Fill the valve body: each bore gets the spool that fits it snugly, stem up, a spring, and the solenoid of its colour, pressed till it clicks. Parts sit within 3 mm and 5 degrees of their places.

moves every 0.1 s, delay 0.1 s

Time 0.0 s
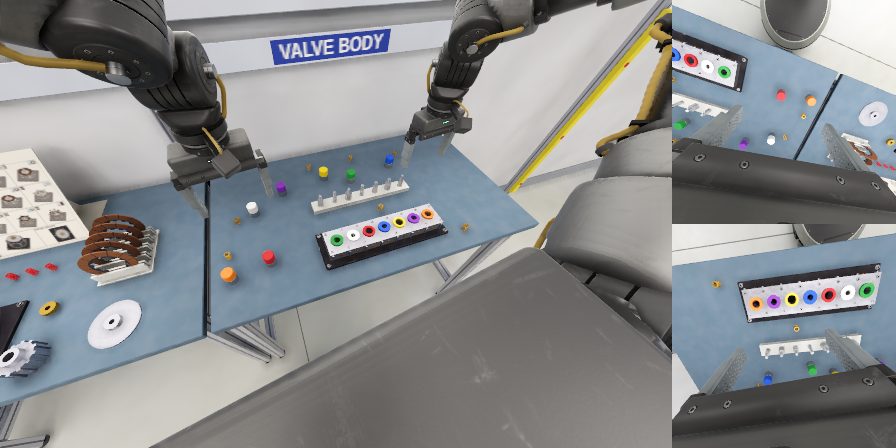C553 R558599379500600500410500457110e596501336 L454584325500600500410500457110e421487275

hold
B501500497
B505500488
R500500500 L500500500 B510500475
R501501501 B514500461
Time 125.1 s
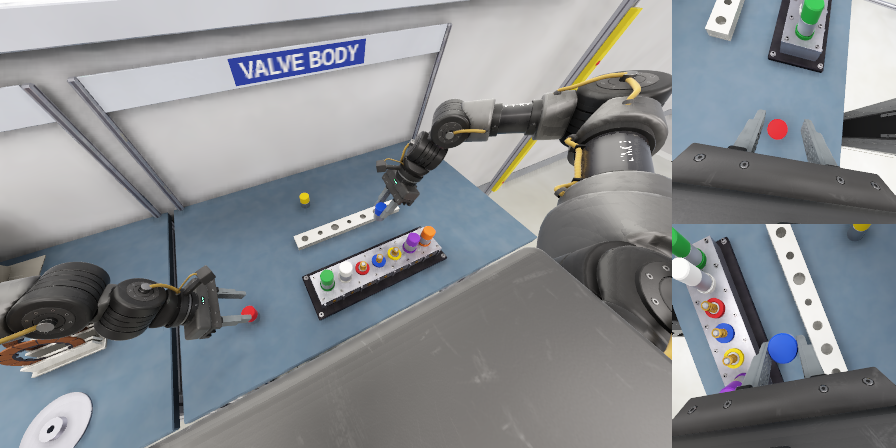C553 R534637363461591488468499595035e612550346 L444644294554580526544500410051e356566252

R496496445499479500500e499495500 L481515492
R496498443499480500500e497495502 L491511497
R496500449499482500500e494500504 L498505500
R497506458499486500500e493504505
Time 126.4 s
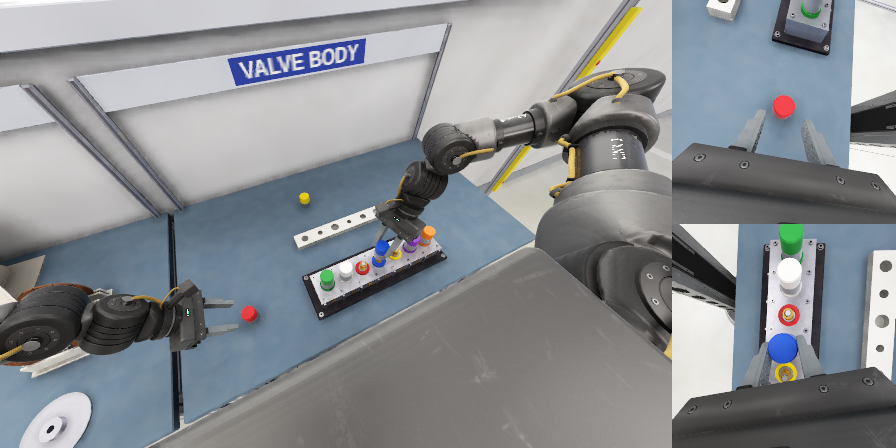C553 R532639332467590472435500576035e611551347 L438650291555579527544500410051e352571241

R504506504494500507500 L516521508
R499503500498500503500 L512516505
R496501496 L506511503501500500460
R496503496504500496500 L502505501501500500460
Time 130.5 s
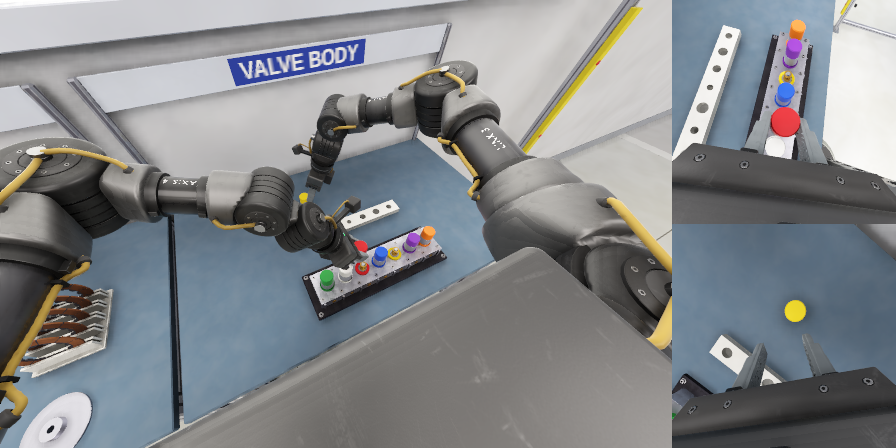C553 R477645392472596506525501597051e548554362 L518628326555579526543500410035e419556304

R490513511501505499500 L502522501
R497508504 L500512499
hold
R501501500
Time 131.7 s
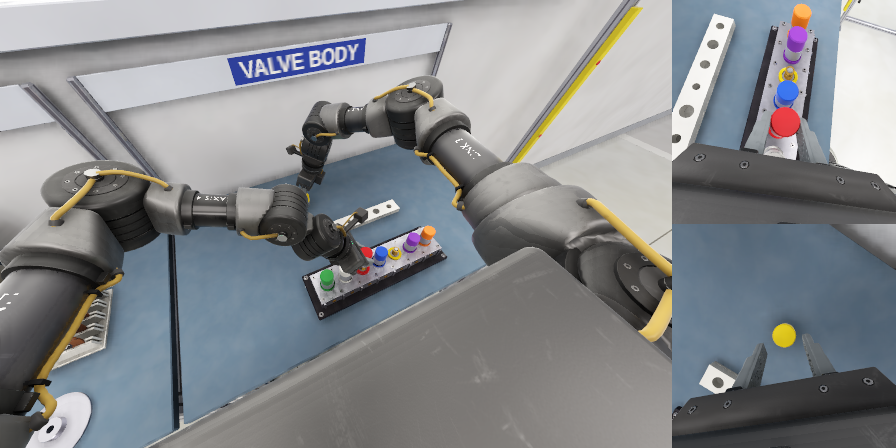C553 R472650398474596509533500594051e538559361 L521637327554580526543500410035e424562304

hold
hold
L500500500
hold
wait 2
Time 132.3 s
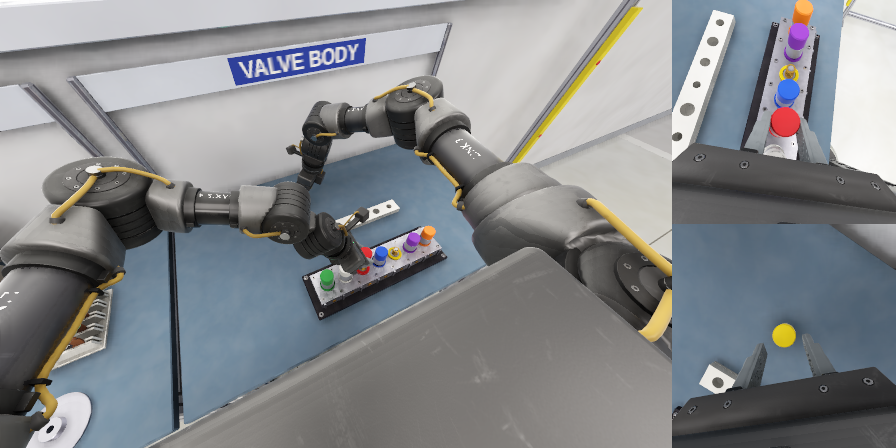C553 R472650398474596509533500594051e538559361 L521638327553581525543500410035e425562304

R498509501 L497504498503500494500
R496518502499500500500 L494508497505500489500
R494523502 L493509498505500488500
R492520503 L495505499504500491500
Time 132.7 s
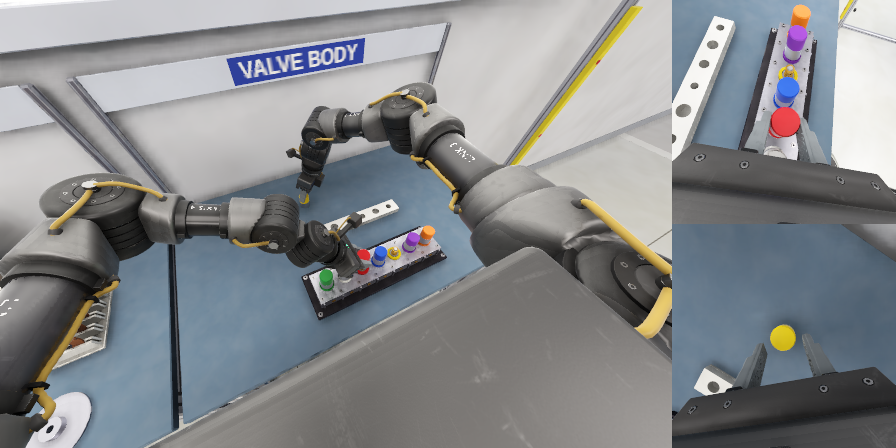C553 R471654398474596509533500594051e536561360 L519640326560575529543500410035e419567303

R495516502 L500503500
R499511501501500500460 L505502501
R500505500501500500460 L506505501498500505500
R500501500500500500460 L505508501495500510500
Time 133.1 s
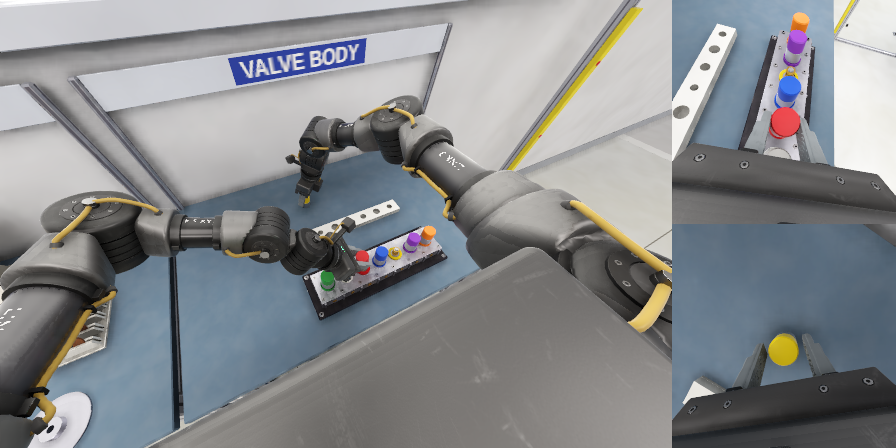C553 R470660399474596509533500594045e532566359 L520641327564571530543500410035e415573301

R500500500500500500462 L502513501494500512500
L500518501495500511500
L499522500496500508500
L501521501
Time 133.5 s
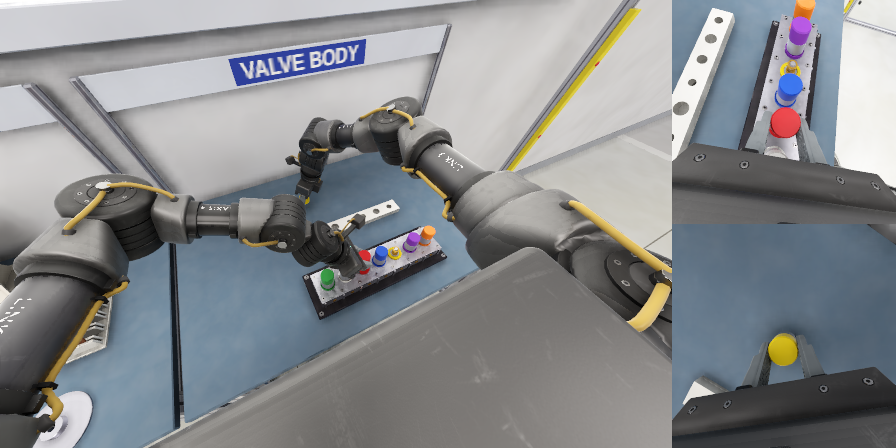C553 R470660399475596509533500595035e532567359 L520644327554580527543501410034e423568304

L502507501
L499502500
L499499500
L499495500
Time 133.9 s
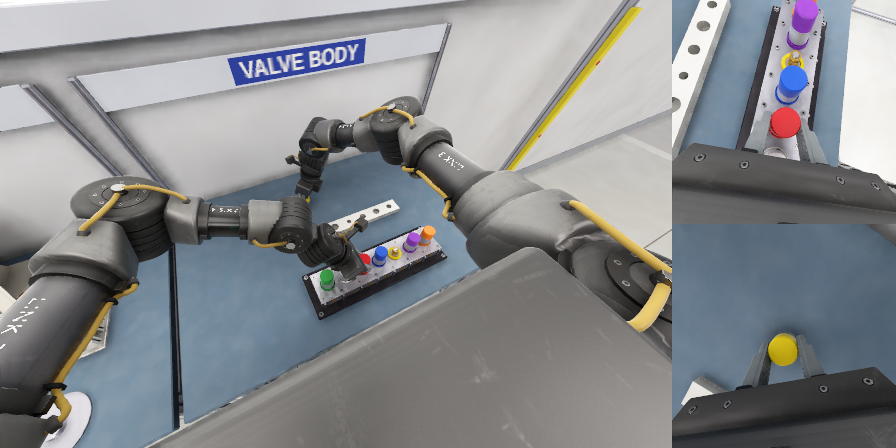C553 R470660399474596509533500594035e532567359 L521647327552581525544500410035e426569304

hold
hold
hold
hold
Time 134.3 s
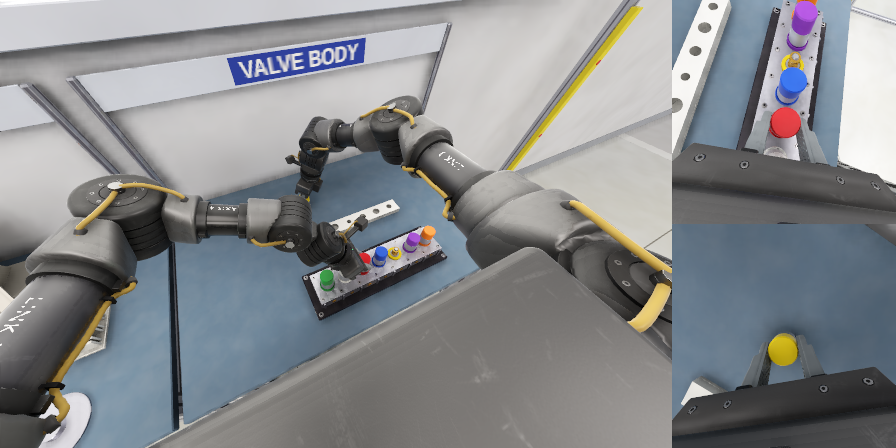C553 R470660399474596509533500594035e532566358 L521646327552582525543500410035e425568304

hold
hold
L500500500500500500514
L500500499500500500508
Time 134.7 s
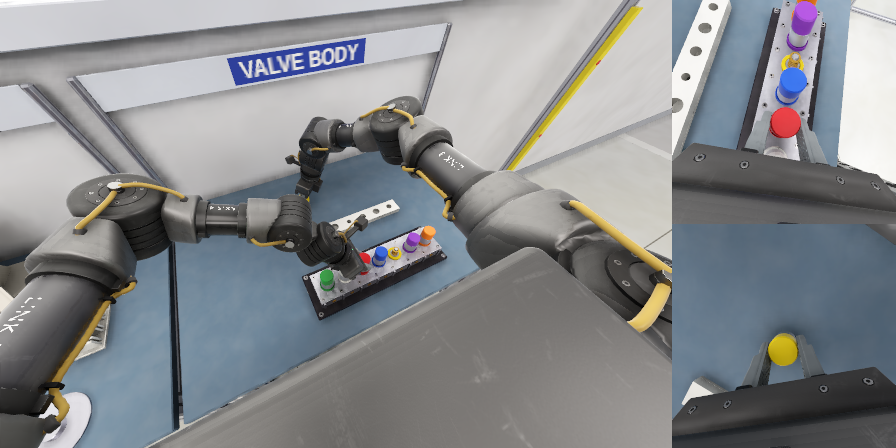C553 R470660399474596509533500594035e532566358 L520646327552582525543500410035e425568304

hold
hold
L500500500
hold
L499500500500500500460
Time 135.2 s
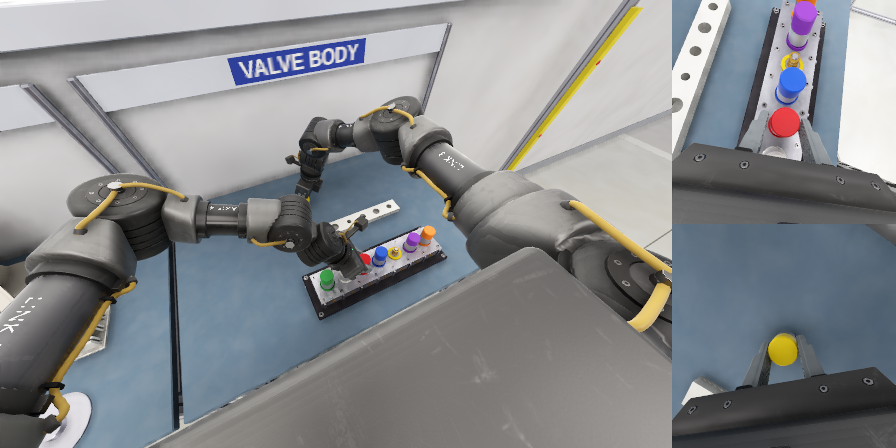C553 R470660399474596509533500594035e532566358 L521646327552582525543500410043e425568304

L500500500500500500460
L500500500500500500490
L500500500500500500490
L500500500500500500490
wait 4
L500504500
L500507500
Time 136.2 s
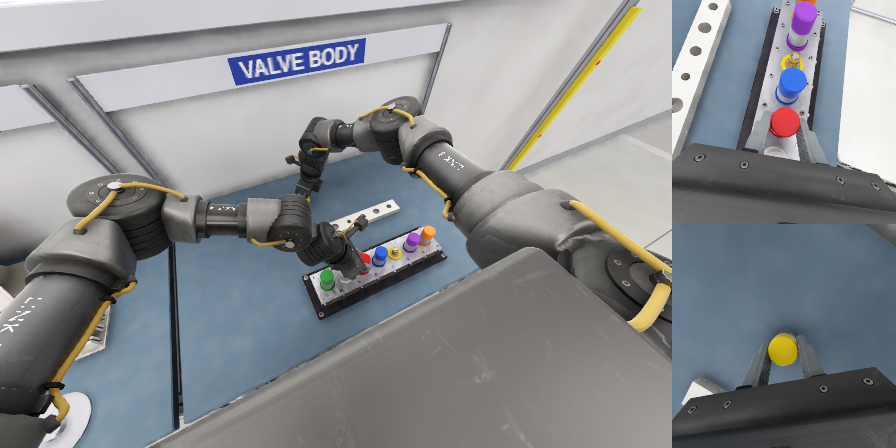C553 R470660399474596509533500594035e532566358 L520646327552582525543500410035e425568304

L499507500
L499507500
hold
L499506500
L499503500
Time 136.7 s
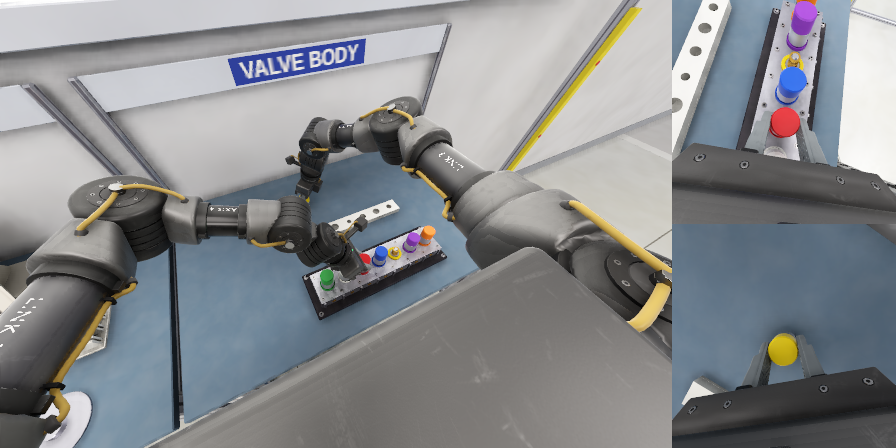C553 R470660399474596509533500594035e532567359 L521646327553581525544500410035e425569304

L499499500
hold
L499498500
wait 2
L500498500500500501516
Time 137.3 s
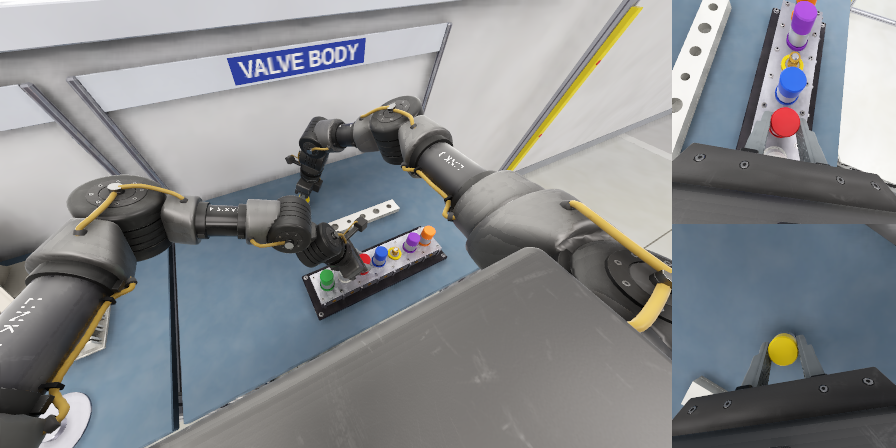C553 R470660399474596509533500594035e532566358 L520646327553581525543500410035e425569304

hold
hold
L499500499
hold
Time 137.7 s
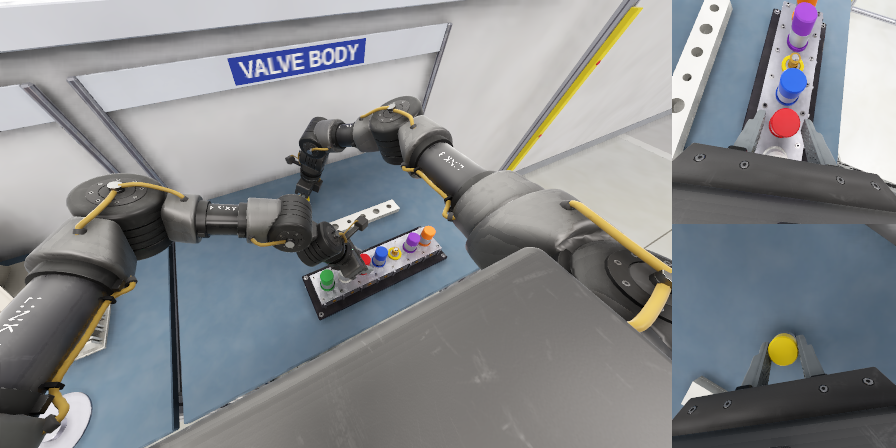C553 R470660399474596509533500594035e532566358 L520645327552582525543500410051e425568304

hold
R500493500 L500492500
R500481500 L500477500
R506471494500498501500 L492467496
R519467484500495500500 L476469490499501502500
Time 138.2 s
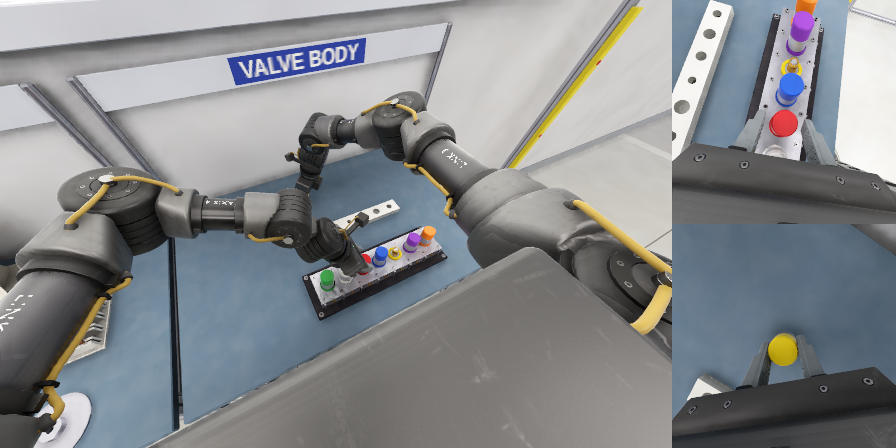C553 R470656399474596509533500595035e533564358 L520640327552582525543500410051e425565304

R532472473500491500500 L461479485498500504500
R540476467499489500500 L450487481497500505500e462476492
R544482463499487500500 L445495479497500505500
R545484463499486500500 L443499479497500506500
